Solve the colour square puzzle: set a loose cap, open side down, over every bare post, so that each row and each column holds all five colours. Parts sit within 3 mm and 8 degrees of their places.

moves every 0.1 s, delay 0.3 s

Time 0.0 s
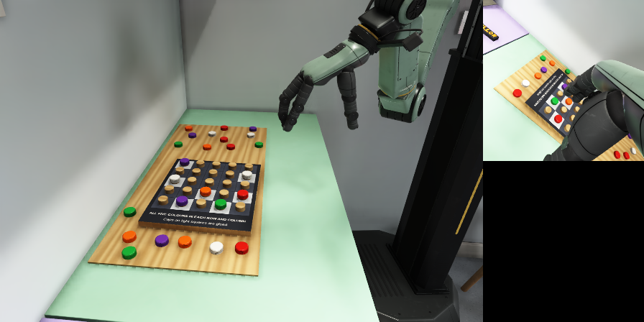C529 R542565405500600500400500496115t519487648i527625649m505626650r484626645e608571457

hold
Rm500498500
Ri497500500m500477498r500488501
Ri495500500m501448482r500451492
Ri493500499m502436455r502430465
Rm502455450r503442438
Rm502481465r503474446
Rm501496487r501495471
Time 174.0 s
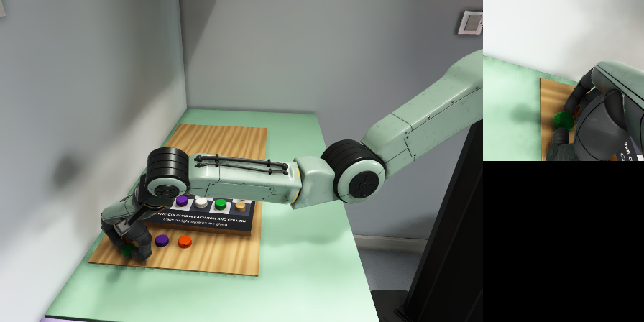C529 R442629377499600500416499554013t522533628i523578630m508552585r487549575e554581381

hold
hold
R501495501500501500500
R504489504500503500500
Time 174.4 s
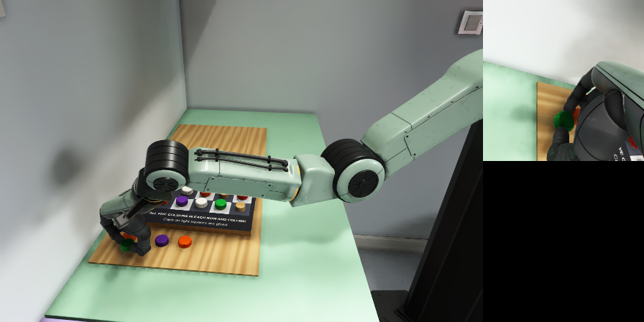C529 R442626377499600500416499554013t522533628i523578630m508553580r487550572e554581381

R510485515500504500500
R516484527500505499500
R522488538500506499500
R526493545500506499500
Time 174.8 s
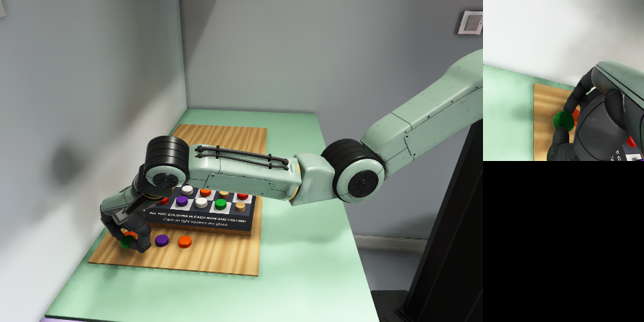C529 R443624378499600500417499556013t522533628i523578630m508553580r487550571e554581381

R529498548500506499500
R529500548501506499500
R529501548501505499500
R528500549500505499500
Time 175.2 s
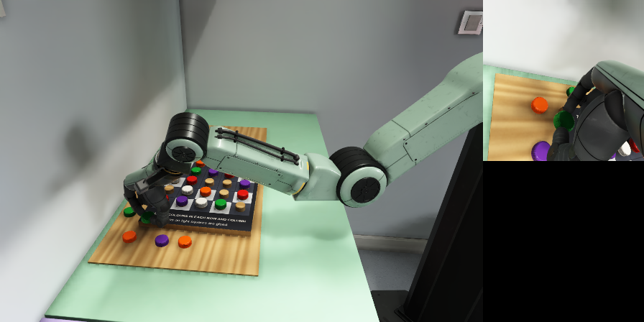C529 R452618393499600499422500563013t522533628i523578630m508553580r487550571e560589388

R528500549500506499500
R527501547501506499500
R525503542501506499500
R522503537500506499500
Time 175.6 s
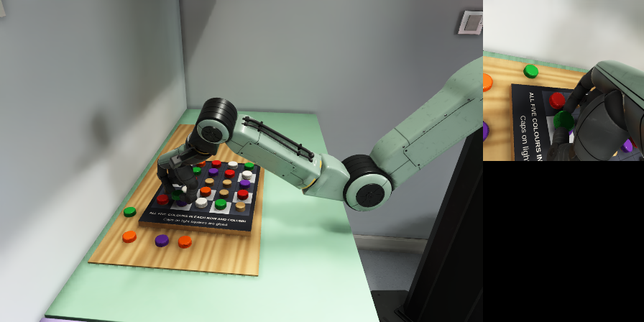C529 R463618412499600500427499568013t522533628i523578630m508553580r487550571e568598397

R518504530500505499500
R513506522501505500500
R508507513501504500500
R504506506
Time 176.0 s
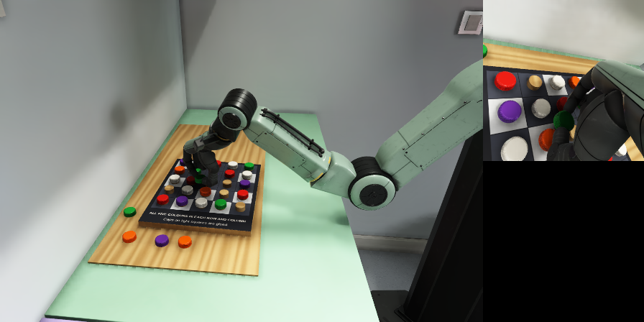C529 R476619433499600500434500575013t522533628i523578630m508553580r487550571e575603405

hold
R500501501
hold
hold
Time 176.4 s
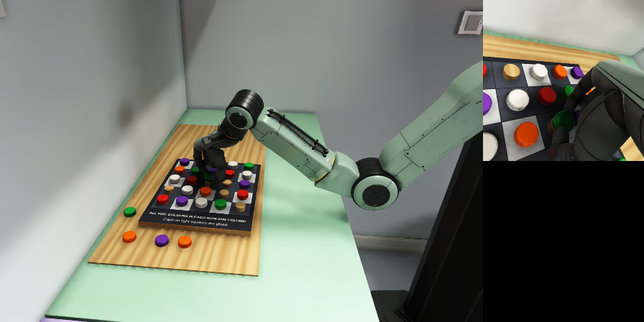C529 R480621440499600500438500579013t522533628i523578630m508553580r487550571e578604407

R500501500
R499503500
R499505499
R499506499
R500507500
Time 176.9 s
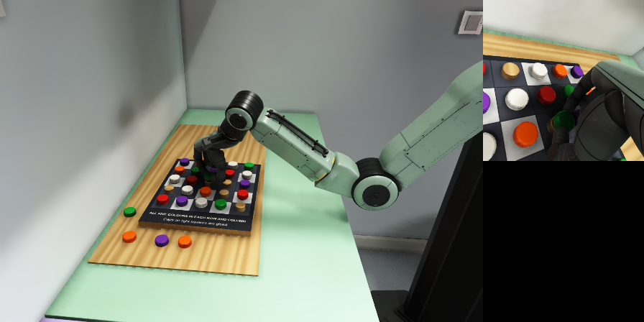C529 R480622440500600500438500579013t522533628i523578630m508553580r487550571e578604407

R500507500
R500506500500501500500
R500505500
hold
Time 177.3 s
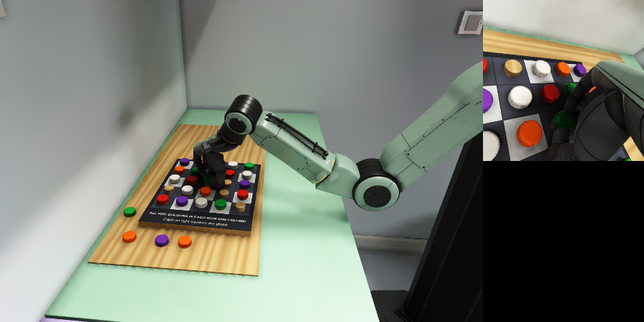C529 R480625440500600500438500579013t522533628i523578630m508553580r487550571e579605406

hold
Rt500501500
Rt500501500i500499500
Rt500499500i500501500
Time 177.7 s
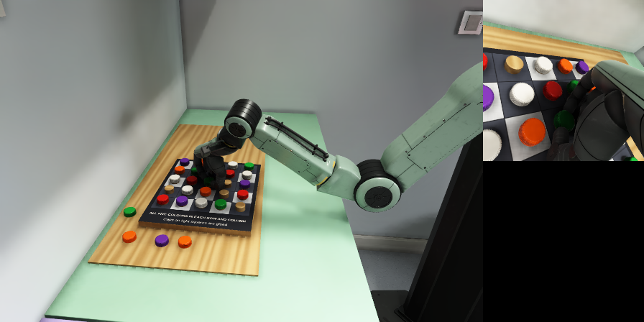C529 R480627440500600500439500579013t522533628i523578630m508553580r487550571e579605406

hold
Rt500498500i500501500
R500501500i500501500
Rt500497500i500502500
hold
Rt500497500
R501497499
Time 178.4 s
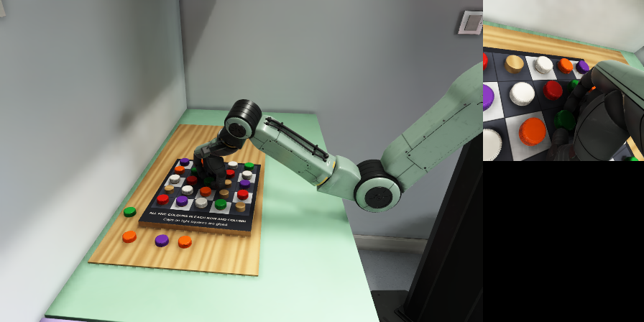C529 R480627440500600500439500579016t522531628i523580630m508553580r487550571e579605406

R501494499t500497500
R500490499
R499487498i499503500m500499503r500499503
R492488491m500499506r500499506
R484491481m500500507r500499506
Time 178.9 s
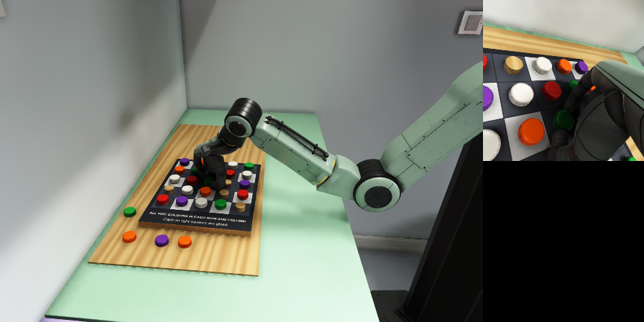C529 R480626440500600500439500579019t522529628i523581630m508553580r487550571e579605406

R476492470t500500501m500500505r500500505
R470493464m500500503r500500503
R468495461m500500502
R467498459
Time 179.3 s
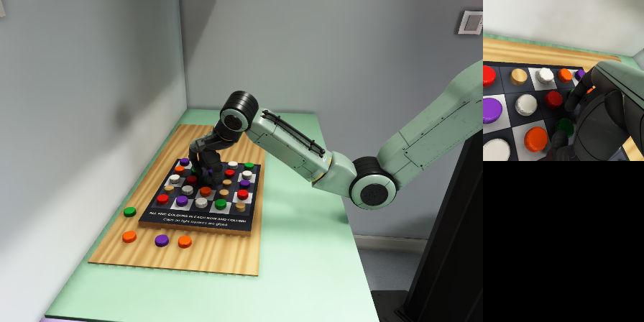C529 R477621436500600500439500579021t522528628i523584630m508552586r487549576e575602405

R467499459
R468499459
R469500460
R469501461
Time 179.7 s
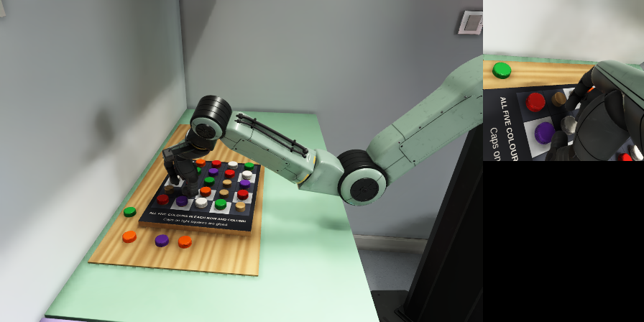C529 R462619419500600500439500579021t522528629i523584630m508553589r487549579e564594397

R473504466
R477506472500501501500
R481510479
R486513483
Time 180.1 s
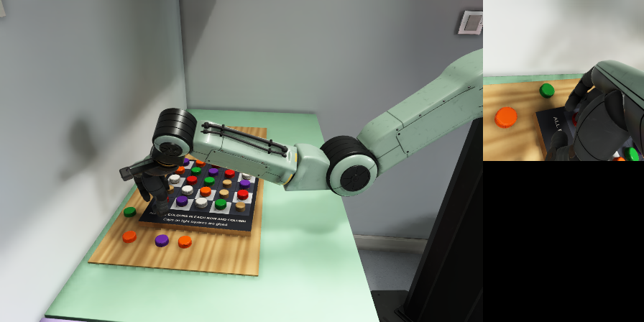C529 R448619401501600501439500579021t522528629i523584630m508553589r487549579e553581388

R492513490
R496510496
R499505499
R500502500
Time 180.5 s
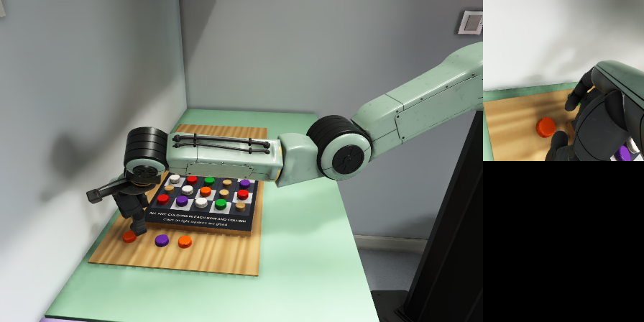C529 R440623390501600501440500580021t522528629i523584630m508553589r487549579e546568382

hold
hold
R500501500
R501505501
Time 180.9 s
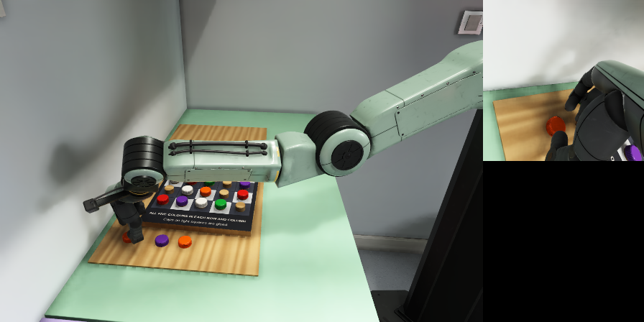C529 R439626389500600501440499580021t522528629i523584630m508553589r487549579e545567382

R502509501
R501512500
R500511499t500502500i500499500
R500508500t500505500i501495500
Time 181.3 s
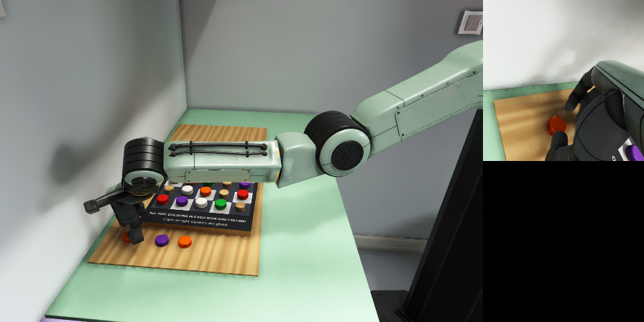C529 R439627389500600501440499580021t522528629i523584630m508553589r487549579e545567382

R500505500
R501503500i501496501
Rt500502500i500496501
Ri500496501
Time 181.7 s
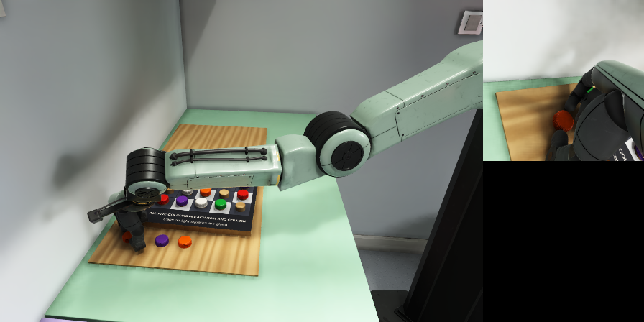C529 R439632389500600501440499580020t522529629i523584630m508553589r487549579e545567382

R501502499t500498499i500499499
R501500499t500500499i500498499m500500497r500500498
R501496499m500500496r500500496
R501490500t500503499i500498500
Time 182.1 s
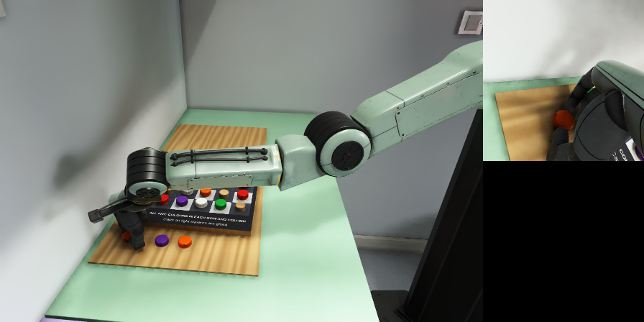C529 R439632390499600501440499580013t522533629i523579631m508553589r487549579e545567382

R501487500i500497499m500500496r500500497
R500489500m500500496r500500497
R499492500m500500496r500500497
Rt500502500m500500497r500501497
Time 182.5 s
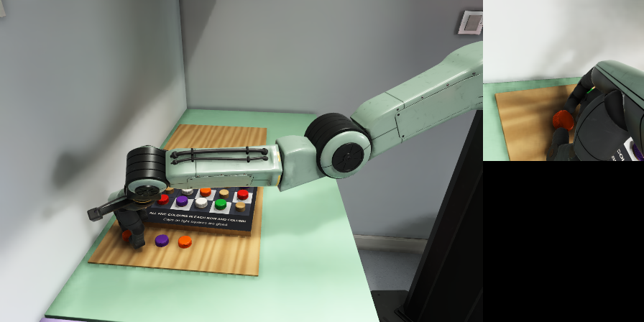C529 R439631389500600501440499580014t522533629i523578630m508553586r487549576e546568382

R500498500
hold
hold
R502495501
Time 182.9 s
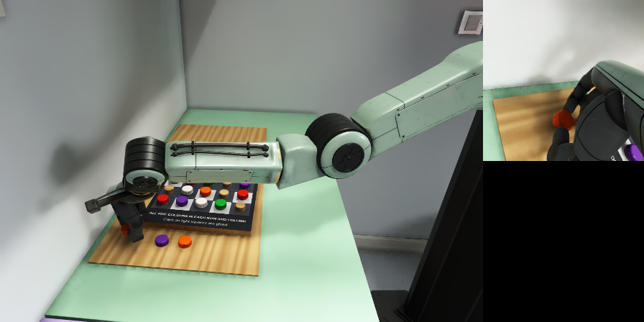C529 R439626389500600501440499580013t522534628i523578630m508553581r487549573e546568382

R504490504
R510487510
R517487516
R523489520
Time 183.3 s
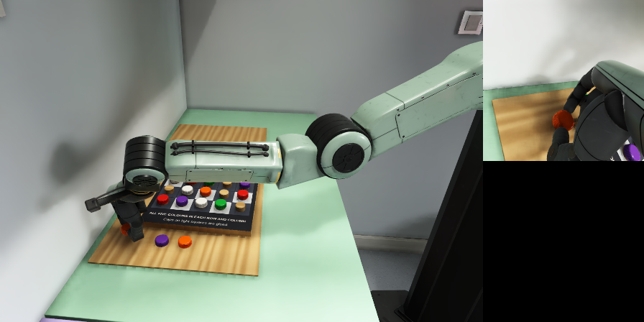C529 R439625389500600501440499580013t522533629i523578630m508553580r487550571e546568382

R527494524
R529497527
R533499531
R537500536500499499500
